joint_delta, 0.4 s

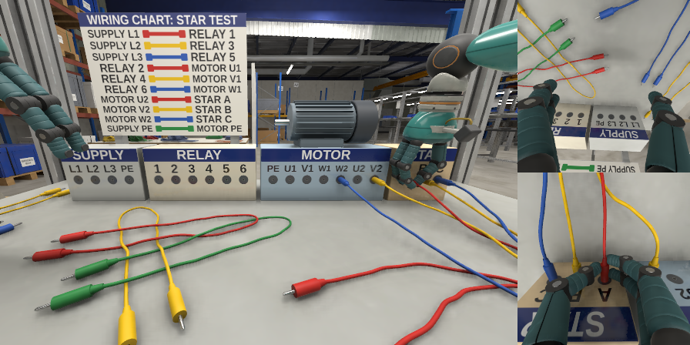R joints 82 66 -58 77 84 -86 -64, 595 -345 61, 12 0 -99, -4 100 -1, 6, tips 0 -11 145, 12 11 146, -12 13 146. L joints 77 91 -44 123 95 -90 -36, 429 309 159, 20 0 -98, -1 100 -1, 126, tips 0 75 145, 12 -74 147, -12 -74 147. Torso joints 452. Base. Head 0 15. Camera 199 0 184, 97 0 -26, 0 -100 0

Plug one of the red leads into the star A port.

R500499500500500500501517t500491501i500508501m500506501 B500500500
